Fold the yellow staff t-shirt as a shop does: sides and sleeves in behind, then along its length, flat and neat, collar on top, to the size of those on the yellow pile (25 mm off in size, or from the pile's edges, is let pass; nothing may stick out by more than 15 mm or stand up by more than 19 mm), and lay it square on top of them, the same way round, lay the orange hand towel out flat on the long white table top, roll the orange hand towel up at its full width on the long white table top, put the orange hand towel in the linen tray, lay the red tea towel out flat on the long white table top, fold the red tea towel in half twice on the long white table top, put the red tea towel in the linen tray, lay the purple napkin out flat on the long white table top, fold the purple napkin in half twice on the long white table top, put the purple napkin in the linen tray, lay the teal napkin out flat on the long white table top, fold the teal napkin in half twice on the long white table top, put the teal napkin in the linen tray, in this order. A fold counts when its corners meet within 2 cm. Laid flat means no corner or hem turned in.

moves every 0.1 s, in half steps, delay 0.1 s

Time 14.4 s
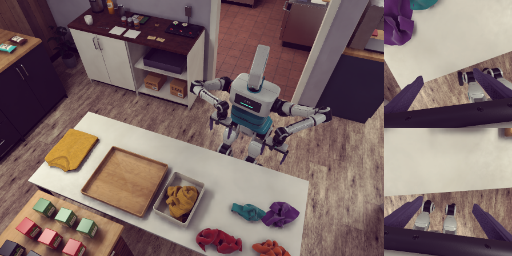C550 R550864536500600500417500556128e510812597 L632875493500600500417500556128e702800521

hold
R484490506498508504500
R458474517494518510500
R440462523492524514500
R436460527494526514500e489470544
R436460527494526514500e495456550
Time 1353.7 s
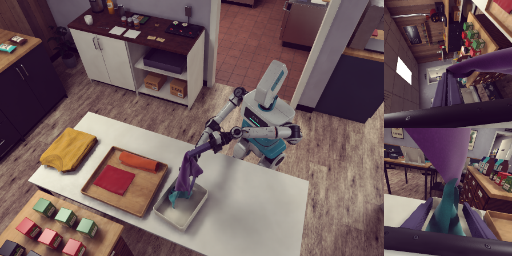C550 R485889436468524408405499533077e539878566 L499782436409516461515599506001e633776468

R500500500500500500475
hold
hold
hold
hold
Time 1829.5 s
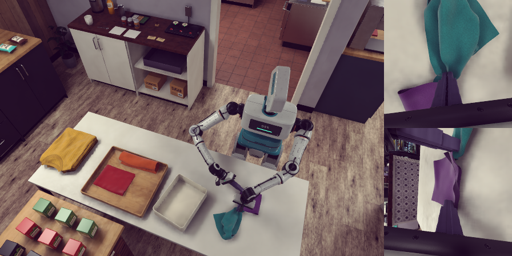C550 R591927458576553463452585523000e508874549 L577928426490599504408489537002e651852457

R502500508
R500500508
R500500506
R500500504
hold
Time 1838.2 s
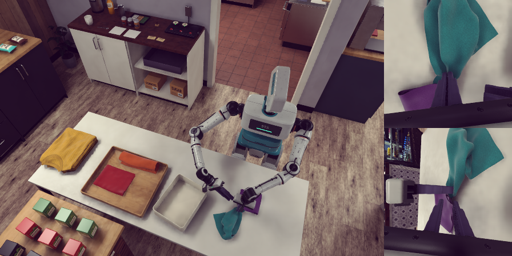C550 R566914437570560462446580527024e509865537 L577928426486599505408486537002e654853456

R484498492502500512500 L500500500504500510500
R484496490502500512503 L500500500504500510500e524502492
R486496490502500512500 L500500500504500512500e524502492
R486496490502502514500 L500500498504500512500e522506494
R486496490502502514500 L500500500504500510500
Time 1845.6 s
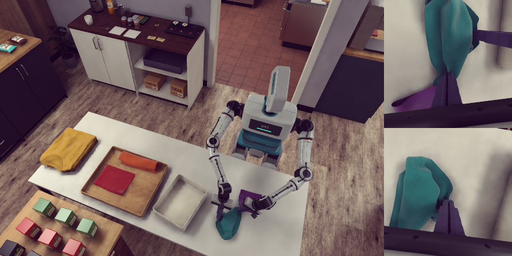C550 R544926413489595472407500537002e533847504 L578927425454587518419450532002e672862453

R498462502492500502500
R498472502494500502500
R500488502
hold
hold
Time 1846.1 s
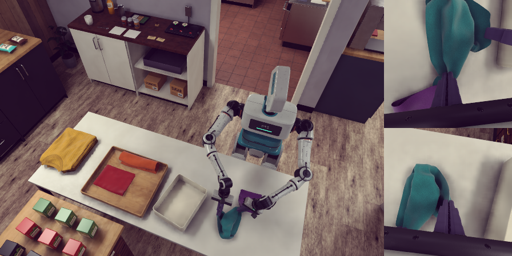C550 R544919414487594468407500537002e529844506 L578927425454587518419450532002e672862453

hold
R498482502490498504500
R496462506482496506500
R496454508478494506500e455474533
R496456506478494506500
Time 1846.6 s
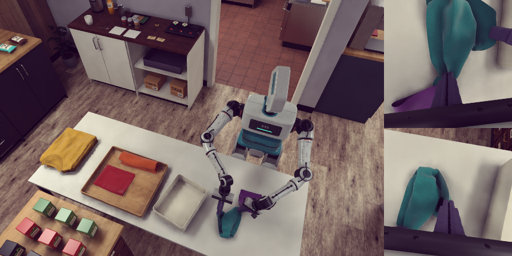C550 R543914414485590459406500535002e522841511 L578927425454587518419450532002e672862453

R496456506480494506500
R496454506480494506500
R496456508478494506500
R496456506478494508500
R498456506478494506500
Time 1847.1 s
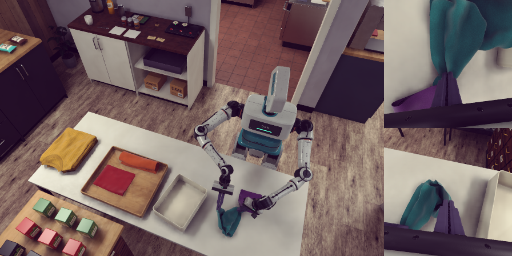C550 R542901416482578441404500529002e513837520 L578927425454587518419450532002e672862453

R502458506476494506500
R502460508476492506500e477494532
R502460508476492504500
R502458506476492504500
R504460508476492506500
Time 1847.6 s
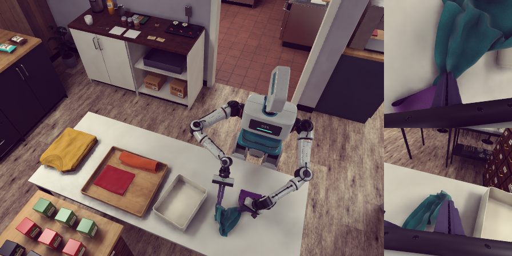C550 R543889418483562424403501523002e507837529 L578927425454587518419450532002e672862453

R504458508476492506500
R502460508476492504500
R502474504
hold
R500498498498500500500
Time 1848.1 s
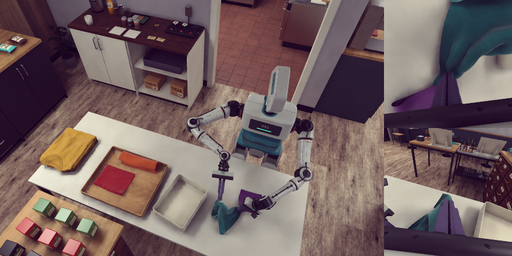C550 R544880420485547413401500517002e504839534 L578927425454587518419450532002e672862453

hold
hold
hold
R500502500
hold
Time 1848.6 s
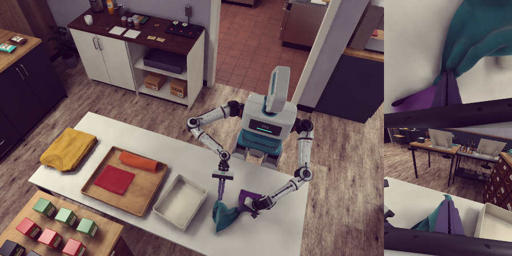C550 R544880420485546413401500517002e503839535 L578927425454587518419450532002e672862453

hold
hold
hold
hold
hold
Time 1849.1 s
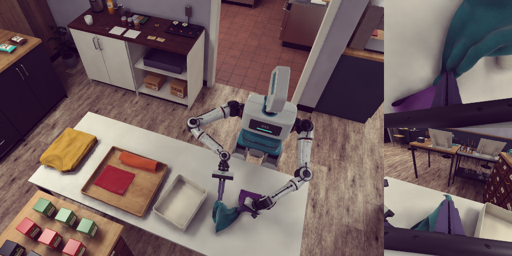C550 R543880420485546413401500517002e503839535 L578927425454587518419450532002e672862453

hold
hold
R510476506492498502500e498492504
R520450510486496502500
R520442512482496502500
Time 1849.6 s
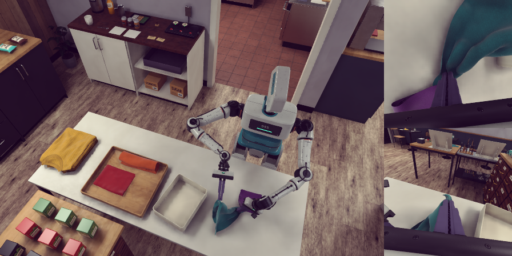C550 R545877420486543411401500516002e503838535 L578927425454587518419450532002e672862453

R520444512482496502500
R520444512482496502500
R518446512482496502500 L500500500500500500515
R510468508488496502500 L500500500500500500505
R504488502 L500500500500500500506
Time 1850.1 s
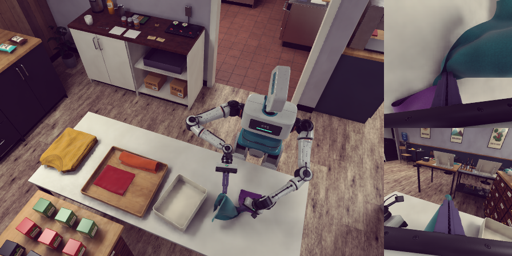C550 R550862424489528405401500512002e502838538 L578927425454587518419450532002e672862453

hold
L500502500500500500505
hold
L500502500500500500503
hold
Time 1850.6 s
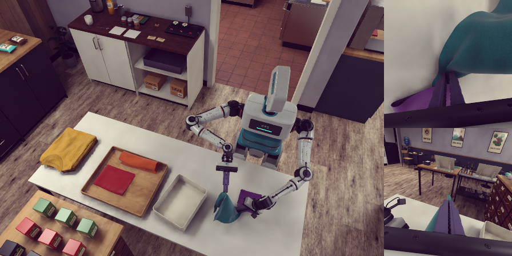C550 R551861424489527404401500511002e502838539 L578927425454587518420450532011e672862453

L502502500500500500503
hold
hold
R502496500498500500500e500490498 L502496498
R506492502e502494496 L506492496
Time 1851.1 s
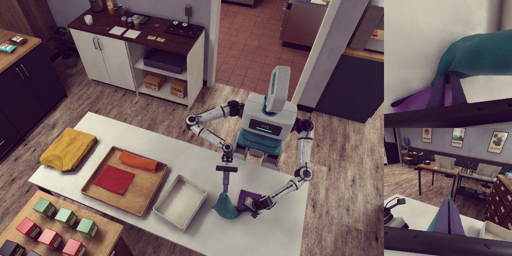C550 R551861424489527404401500511002e502838538 L578927425453587518420450532014e673862453

R508488502496500500500e502498496 L506488496
R506488502496500500500e502500498 L504484496500500500504e504486496
R506490502496500500500 L504486496
R506490502496500500500 L506488494
R506490502496500502500 L506488496
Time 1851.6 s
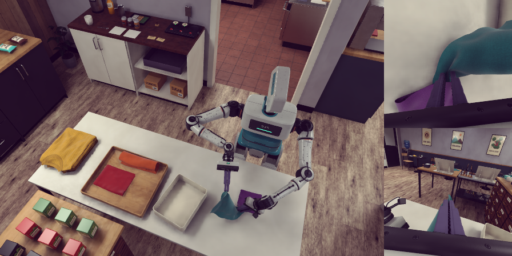C550 R552859424489524403401500512002e502838538 L579924424454587518419450532014e674860452

R506490502496500502500 L506486496
R506488504496500500500 L506488496
R506490502496500500500 L506488494
R506490502496500500500 L506488496
R506490502496500500500 L506488496
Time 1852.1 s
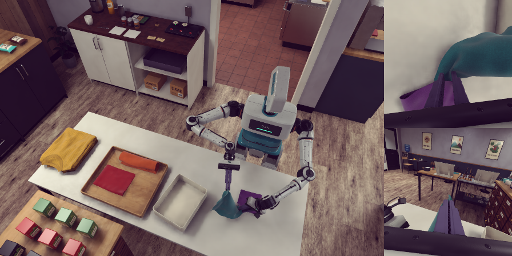C550 R554856425489520403401500512002e502838537 L581920423454587518419450532018e676858451

R506490502496500500500 L506486496
R506490502496500500500 L508486498498502498514
L516484510492512492500
L526480524488522486529
L532478529484526484500
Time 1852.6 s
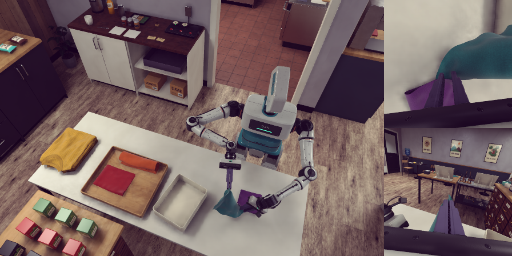C550 R555854425488517402401500512002e502838537 L584916424458589517420455539018e678855450

L534478529484526482540
L532478527484526482523
L530478529484528482518
L530478529484528482500
L530482527484528482506e500468496
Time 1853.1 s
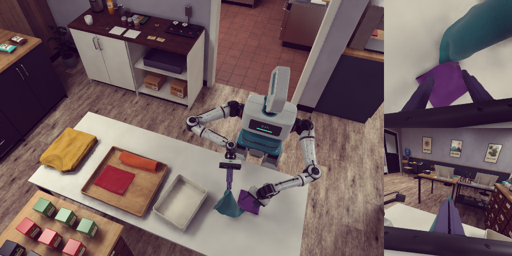C550 R555854425488517402401500512002e502838537 L593910432477597510428476565076e681848449

L524498526488528484500
L516512522492530486506
L512522522494530486500
L510520520492530486506
L512520522492530486500
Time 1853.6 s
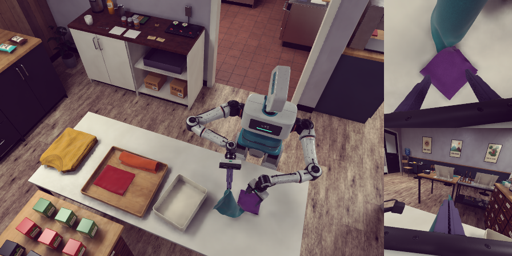C550 R555854425488517402401500512002e502838537 L599912439492600503446493584094e678845448

L510518520492528488500
L508512510496518492500
hold
hold
hold
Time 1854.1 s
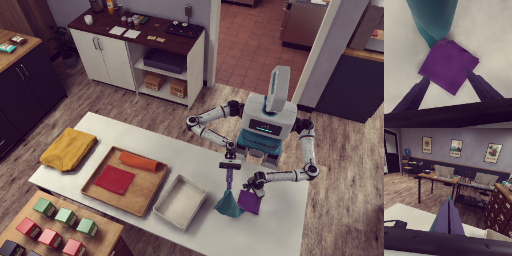C550 R555854425488517402401500512002e502838537 L601915442500600500461500592094e676846449

hold
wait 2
R502492502502502500500 L500510502
R504486502506502500500 L500518502
R508484502510502500500 L500522500
R508486504510502498500 L500522498
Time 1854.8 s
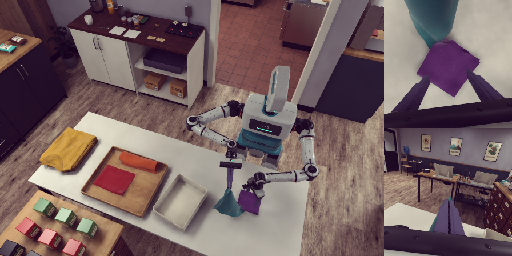C550 R556851426487521403401500513002e503835535 L601918442500600500461500592094e676847449

R506484504510504498500 L500522500
R508484504510502500500 L500520500
R508484504510502500500 L500520500
R506484504508502498500 L500522500
R504484502508504498500 L500522500
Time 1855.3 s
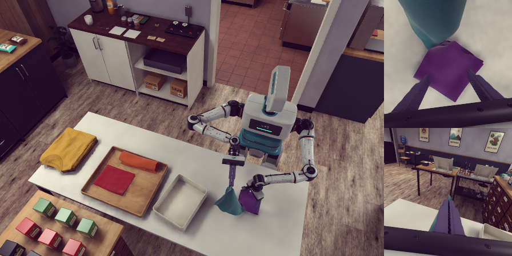C550 R558847427485530406401500515002e505829532 L601924442500600500461500592094e675850450

R504486504508504498500 L500520500
R500490510508502500500 L500516500
R494496514506502500500 L500510500
R490500516504504500500 L500508500
R490500518502504500500 L500508500
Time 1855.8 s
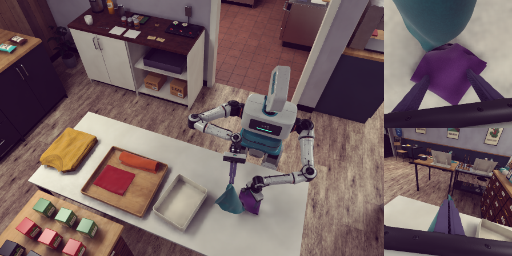C550 R557845430483536408402500518002e505826532 L601928442500600500461500592094e675852450

R490498516504504498500 L500508500
R490498516504504498500 L500506500
R492498516504504500500 L500508500
R492500516504504500500 L500508500
R494500510 L498504496500510500500
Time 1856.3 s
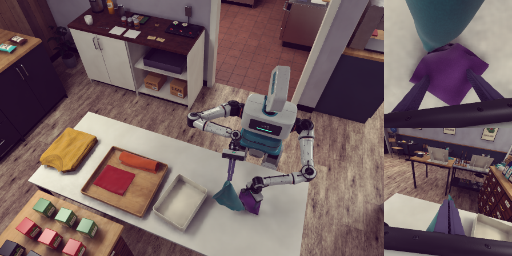C550 R555845434480539410402500522002e504825534 L601930442500600500461500592094e675853450

L498504490500522500500
L496504488500526500500
L496502488500526500500
L496502488500526500500
L496504488500526500500
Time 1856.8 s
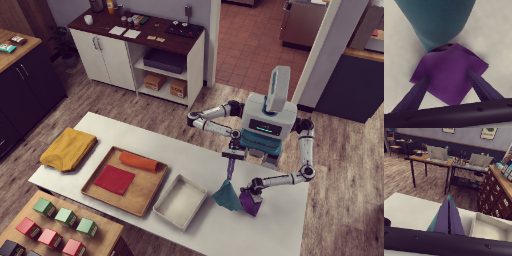C550 R555845435479539410403500522002e504825534 L600930439500600499482501598094e673853450

L498504488500526500500
L498502488500524500500
L500504490500516500500
L500504496
hold
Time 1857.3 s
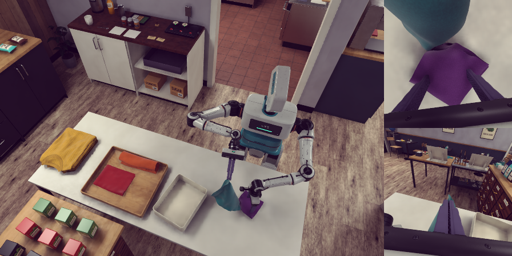C550 R555845435480539410403500522002e504825534 L600930437500600499499501600094e672852451

hold
hold
hold
hold
hold
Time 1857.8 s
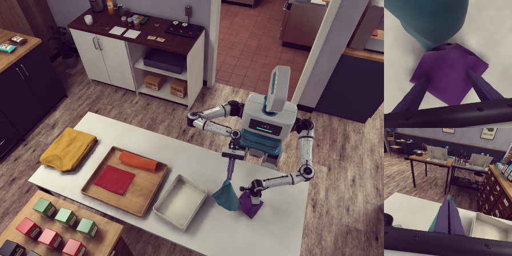C550 R555845435480539410403500522002e504825534 L600930437500600499499501600094e672852451

hold
hold
hold
R502500506502502500500 L500504494500512500500
R506500512504504500500 L498504488500522500500
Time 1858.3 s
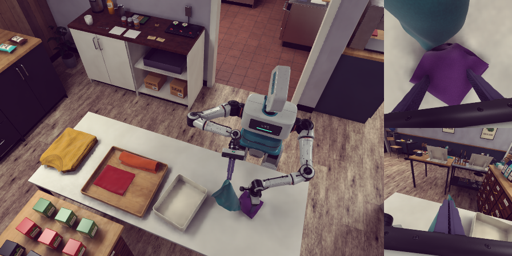C550 R555845435479540411403500523002e504825534 L599930436499600499502501600094e672852451

R508498514504504498500 L496502486500526500500
R506498514504506498500 L496502486500526500500
R504498516 L496504488500526500500
R506498516504504500500 L496504488500526500500
R506500516504504500500 L498502488500526500500
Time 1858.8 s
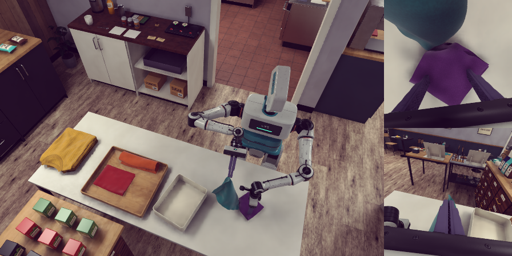C550 R557844440476543413404500527002e506823532 L599930433499600499526501597094e670852451

R506500514504504500500 L498502486500526500500
R506500512504504498500 L496502486500526500500
R508500512506506498500 L496502488500526500500
R510500512 L496502488500526500500
R510500512504504498500 L496502488500528500500
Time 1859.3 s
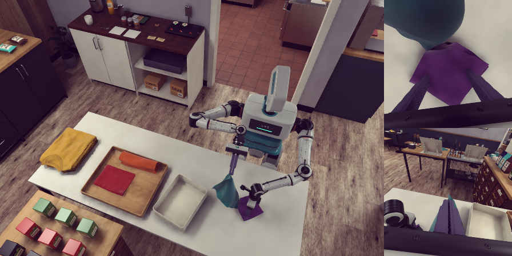C550 R559844443473547416405500531002e508821529 L598930429499600500548501588094e668852451

R508500514504506498500 L496502486500528500500
R510500512506506498500 L496504486500526500500
R510502512506504500500 L498504488500526500500
R510502512504504500500 L498502488500526500500
R512500510504504498500 L496504486500526500500
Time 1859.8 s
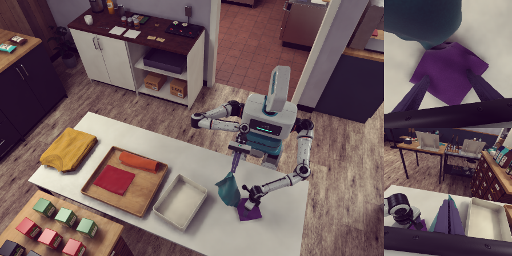C550 R562844447470551419406500535002e511818525 L597930426499600500569501573094e666852452

R516500508504504498500e516484486 L496504486500526500500
R516500506504504498500 L496504488500526498500e486492504
R516500506 L496504488500526498500
R514500506502504500500 L496504488500526500500
R516500508504504500500 L498504488500526500500
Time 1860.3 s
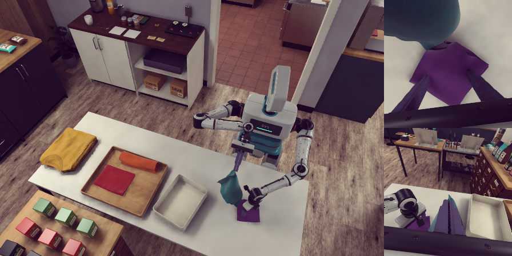C550 R566844449468553422408500538002e515815521 L596930422499600500584501554094e662851453

R518500506504504498500 L498504488500526500500
R514500506e514484492 L496502490500524500500
R506502504502502500500e508484500 L496500494500516500500
R502500500 L500494498
L500490500
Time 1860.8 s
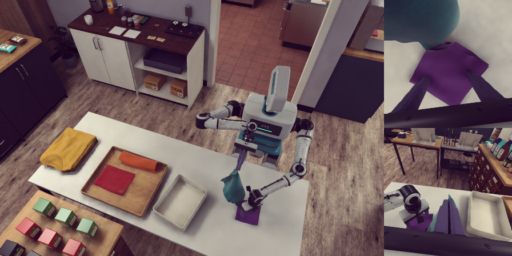C550 R569844450466556424408500540002e518812519 L595929420499600500592501539094e661851453

L500488498
L500488500
L500488500
L500490500
L500490500
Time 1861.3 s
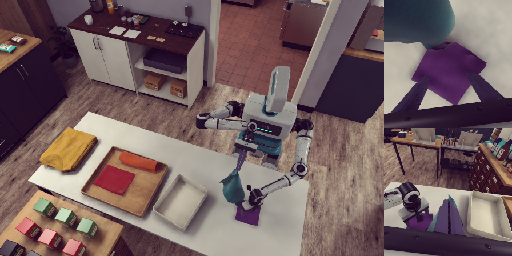C550 R569844450466556424408500540002e518812519 L595926420499600500592501539094e661849452

L500488500
L500486502498498500494
L504480506494492502500
L508474508490484506488e540480485
L510472510488480508500
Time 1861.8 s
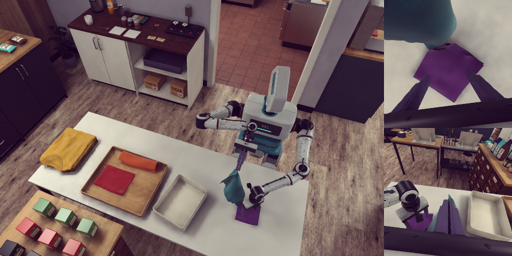C550 R569844450467556424408500540002e518812519 L596921421497600495589505545094e667846450

L510470514488480506482
L510470512486482506500
L508472510488482506500
L506484506494488504500
hold
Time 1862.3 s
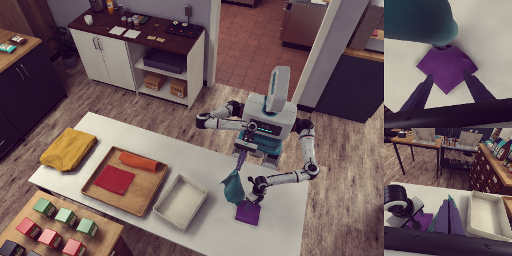C550 R569844450466556424408500540002e518812519 L599914424492598484580516558076e676842448

R500500500
hold
hold
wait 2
R500498502498500500500 L504498512490492506495
R500496504e498486508 L510498524478484514491
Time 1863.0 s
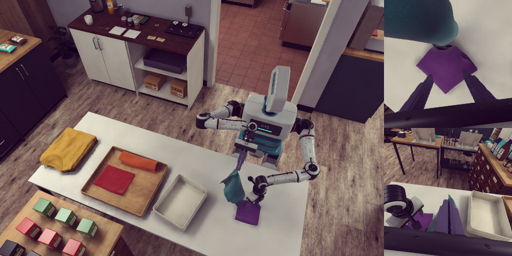C550 R569844450467555424408500540002e518812519 L599914424492598483579516559076e677842448

R500494504498500500500 L512496528476482516500
R500492504 L510496530476482516486
R498494504498500500500e500490506 L510498528476482516500
R498494504498500502500e500484508 L512496528478482516495
R498494504498500502500e500486506 L512496530478482516500
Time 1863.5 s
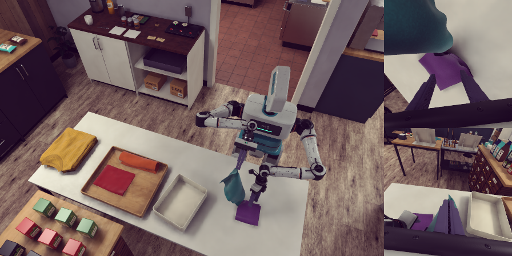C550 R569843451467554423408500540002e518808521 L602914432482589459564542564057e687844448

R498494504 L510498530478482516497
R498488504496500500500 L508504528478486518500
R500484504496500502500 L504508524480490518500
R500480502496498502500 L502512522482490518500
R498480502 L502514524482490516495
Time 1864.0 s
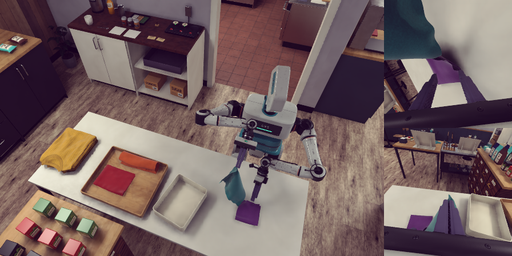C550 R569839453466551421408500539002e518807522 L604914440474575439546565561054e687851449

R498482502496498502500 L502512524480492516500
R498482502 L502510524480492518497
R500482502496498502500 L502510524480490518500
R500482502 L502512524480490518497
R498482504496498500500 L502510526480492518500
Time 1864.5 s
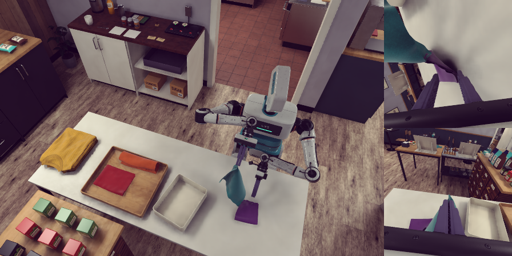C550 R569834453467548419407500537002e517805524 L605918447469558425528581551043e683863453

R498484504 L504508524482492516500e474536516
R500490502498500502500 L502506514490494510500
L500502504
hold
hold
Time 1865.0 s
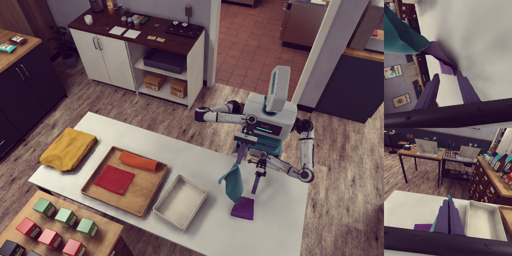C550 R568832454467547418407500537002e517804525 L605920451467547418517589543043e679868455

hold
hold
hold
hold
hold
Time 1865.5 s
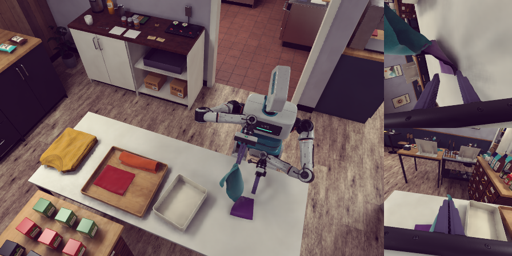C550 R568832454467547418407500537002e517804525 L605920451467547418517588543043e679868455

hold
hold
hold
hold
hold
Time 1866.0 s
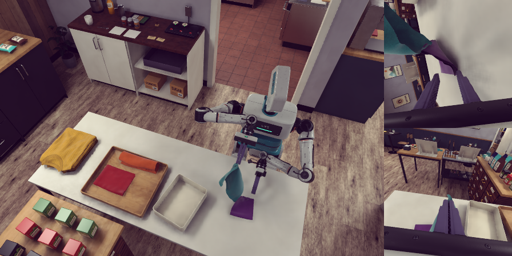C550 R568832454467547418407500537002e517804525 L605920451467547418518588543043e679868455

hold
hold
hold
hold
hold
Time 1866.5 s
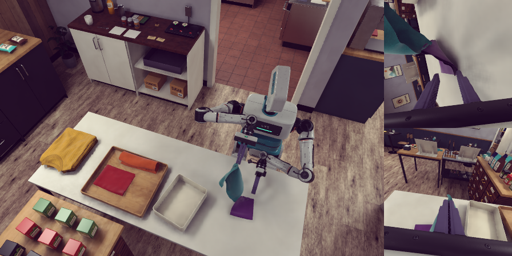C550 R568832454467547418407500537002e517804525 L605920451467547418518588543043e679868455

hold
hold
hold
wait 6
Re500510504 L492498500504496510500e502512500
L484496498510490518500
